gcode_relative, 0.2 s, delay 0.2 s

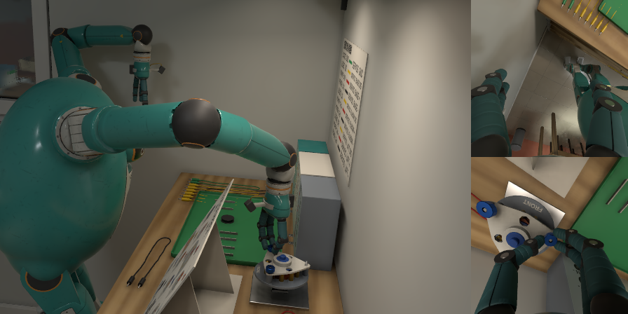R 451 -379 99, 0 0 -100, -9 100 0, 12, tips 0 -15 145, 12 14 146, -12 14 146. L 253 375 298, 0 0 -100, 0 -100 0, 126, tips 0 75 145, 12 -74 147, -12 -74 147. Base. Camera -51 -1385 691, 34 89 -31, 94 -34 7

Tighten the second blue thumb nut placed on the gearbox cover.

T1 G91 G1 X0.5 Y0.8 Z0.1 A0.0 B0.0 C13.2 S15.5
T1 M100 (thumb) 0.0 -4.4 1.2
T1 M100 (index) 0.0 3.3 1.2
T1 M100 (middle) 0.0 3.3 1.2
